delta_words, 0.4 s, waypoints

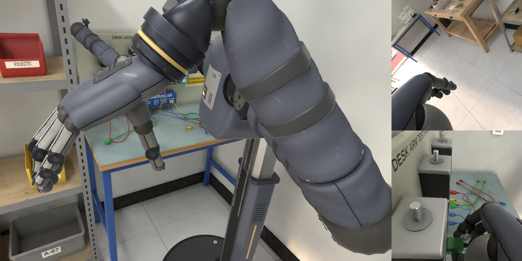R -425 331 1332, -12 85 50, 97 0 24, 5, tips 6 37 122, 15 70 126, 6 45 62, -11 44 55, -22 41 51. L -88 184 249, 0 100 0, 97 0 22, 96, tips 15 12 123, 21 -106 124, 4 -106 125, -13 -107 122, -28 -104 102. Base. Camera 666, 4 46 89, 100 -9 0

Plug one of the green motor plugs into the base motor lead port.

R right 22 up 24 near 23 ccw 10 open 14t506487502i500502499m500498508r501496506l501498505 L right 1 near 1 tipaway 0 B500500500
